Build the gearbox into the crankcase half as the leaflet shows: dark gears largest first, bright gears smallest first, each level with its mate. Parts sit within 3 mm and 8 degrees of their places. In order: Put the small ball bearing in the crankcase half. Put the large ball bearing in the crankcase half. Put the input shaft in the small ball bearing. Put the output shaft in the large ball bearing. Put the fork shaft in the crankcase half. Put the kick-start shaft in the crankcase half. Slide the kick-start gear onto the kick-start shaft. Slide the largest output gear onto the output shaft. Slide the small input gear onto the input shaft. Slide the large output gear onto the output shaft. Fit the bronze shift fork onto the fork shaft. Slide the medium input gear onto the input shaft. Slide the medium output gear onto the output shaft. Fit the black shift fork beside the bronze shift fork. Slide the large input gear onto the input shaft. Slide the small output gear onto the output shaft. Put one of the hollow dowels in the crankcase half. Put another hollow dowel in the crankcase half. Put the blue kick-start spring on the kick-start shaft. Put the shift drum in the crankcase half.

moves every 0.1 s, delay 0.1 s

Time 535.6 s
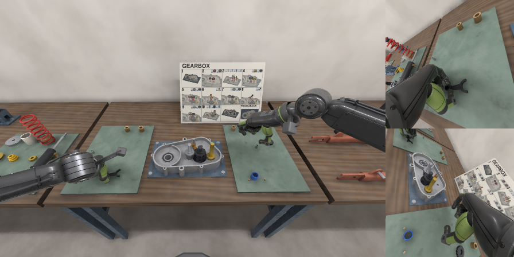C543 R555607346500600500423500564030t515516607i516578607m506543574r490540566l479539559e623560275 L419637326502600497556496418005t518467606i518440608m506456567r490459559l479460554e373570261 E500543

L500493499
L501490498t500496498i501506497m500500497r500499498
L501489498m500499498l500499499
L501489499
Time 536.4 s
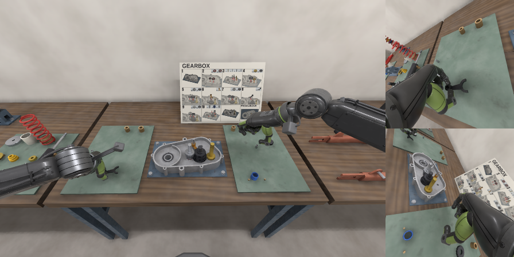C543 R555607346500600500423500564030t515516607i516578607m506543574r490540566l479539559e623560275 L419632326502600497556496418005t518467606i518440608m506455563r490457556l478459551e372569260 E500543

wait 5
L502493501501503500500
L504487502501507500500
L506481502500512500500e497489496
L507477502500515500500
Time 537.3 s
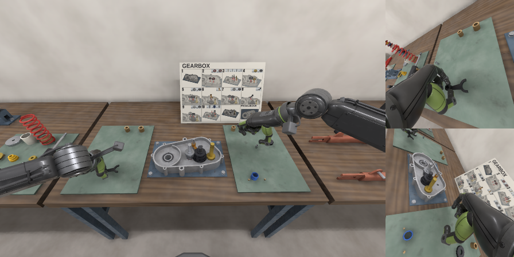C543 R555607346500600500423500564030t515516607i516578607m506543574r490540566l479539559e623560275 L420629327502600497552497415005t518467606i518440608m506455563r490457556l478459551e372568259 E500543

L508474503501516500500
L508474504501517500500
L509476505501517500500
L511479506500516499500
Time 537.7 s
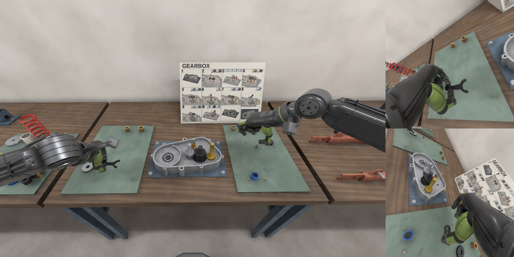C543 R555607346500600500423500564030t515516607i516578607m506543574r490540566l479539559e623560275 L423619329501600498530497405005t518467606i518440608m506455563r490457556l478459551e370563257 E500543

L516483507500516499500
L521488508501517500500
L524491508501517500500
L525493508500516499500
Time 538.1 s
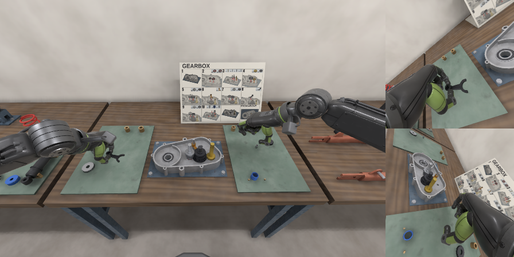C543 R555607346500600500423500564030t515516607i516578607m506543574r490540566l479539559e624560275 L430612332501600498505498400005t518467606i518440608m506455563r490457556l478459551e371562259 E500543

L525494509501516499500
L523495509501516500500
L523494509501516500500
L524493510501517499500t499496499i501507496l500499500
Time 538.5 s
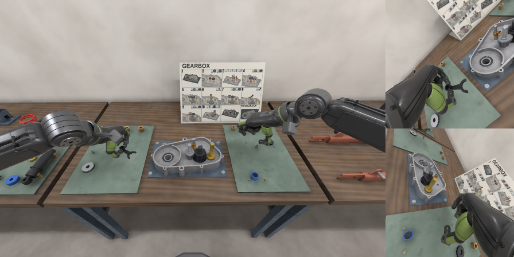C543 R555607346500600500423500564030t515516607i516578607m506543574r490540566l479539559e623560275 L441610336500600498480498402005t518467606i518440608m506455563r490457556l478459551e374563266 E500543

L524493510501517499500
L525493509501516500500e511497519
L525494508500516500500
L525494509500516499500
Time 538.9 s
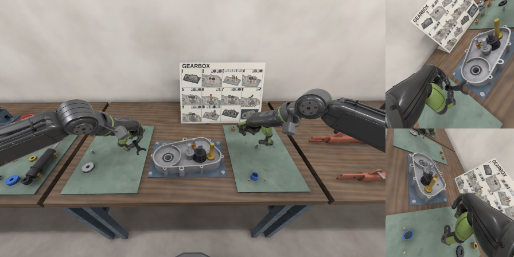C543 R555607346500600500423500564030t515516607i516578607m506543574r490540566l479539559e623560275 L451607341500600499456499410005t517468607i518440608m506455563r490457556l478458551e378564274 E500543

L524495509501516499500
L524493509501516500500
L523495507501516500500
L524497506501517499500
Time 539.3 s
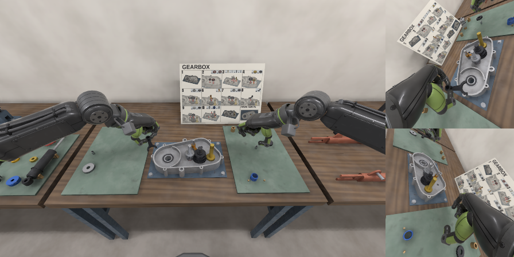C543 R553608347500600500423500563030t515516607i516578607m506543574r490540566l479539559e622560276 L460605346500600499435500424005t517468607i518440608m506455563r490457556l478458551e383564283 E500543

L524500506501517499500
L524501507501516500500
L525502506501516500500
L526502505501516500500
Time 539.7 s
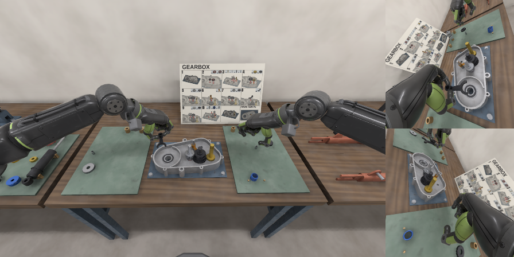C543 R553608347500600500423500563030t515516607i516578607m506543574r490540566l479539559e622560276 L471605349501600500418501443005t517468607i518440608m506455563r490457556l478458551e390565291 E500543

L525501505500516500500
L525501506500516499500e524501518
L525501505501516499500
L525501504501516500500
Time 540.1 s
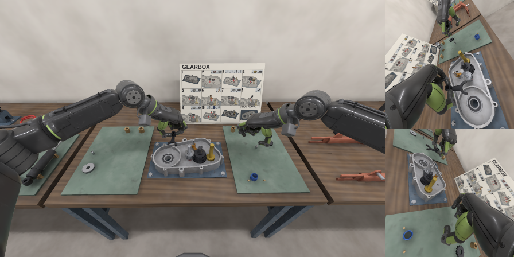C543 R553607347500600500423500563030t515516607i516578607m506543574r490540566l479539559e622560276 L483607352501600500406501465005t517468607i518440608m506455563r490457556l478458551e400567299 E500543

L525500505501517500500
L524502506501516500500
L520503505501512499500
L514504502501508500500
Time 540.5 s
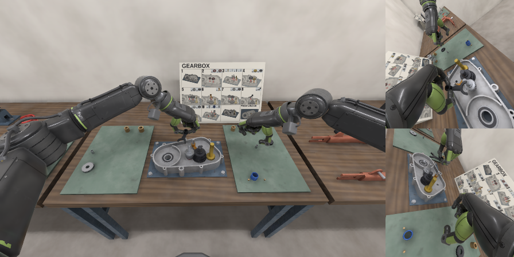C543 R555607346500600500423500564030t515516607i516578607m506543574r490540566l479539559e623560275 L496607354501600501400501490005t517468607i518440608m506455563r490457556l478458551e415568306 E500543

L509504500
L507504500500501500500
L503503500
hold
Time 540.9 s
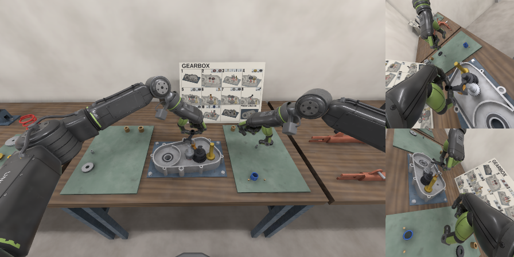C543 R555607346500600500423500564030t515516607i516578607m506543574r490540566l479539559e623560274 L501610355501600501400501498005t517468607i518440608m506455563r490457556l478458551e421569308 E500543

hold
hold
hold
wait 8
L498499498499498500500
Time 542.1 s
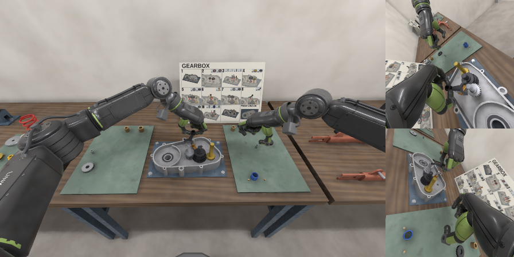C543 R555607346500600500423500564030t515516607i516578607m506543574r490540566l479539559e623560274 L501610355501600501400501498005t517468607i518440608m506455563r490457556l478458551e421570308 E500543

L498500497499497499500
L499502498499497499500
L500504499498496500500
L500505499498496500500
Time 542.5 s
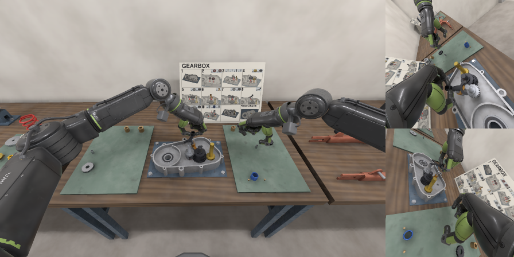C543 R555607346500600500423500564030t515516607i516578607m506543574r490540566l479539559e623560274 L501611355502600499400502494005t517468607i518440608m506455563r490457556l478458551e420570307 E500543

L499506499
L498507499500499500500
L499507500
L499504499
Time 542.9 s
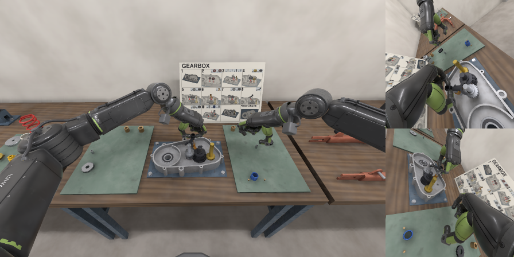C543 R555607346500600500423500564030t515516607i516578607m506543574r490540566l479539559e623560274 L501614355502600498400502490005t517468607i518440608m506455563r490457556l478458551e420572307 E500543

hold
hold
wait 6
L500499500
hold
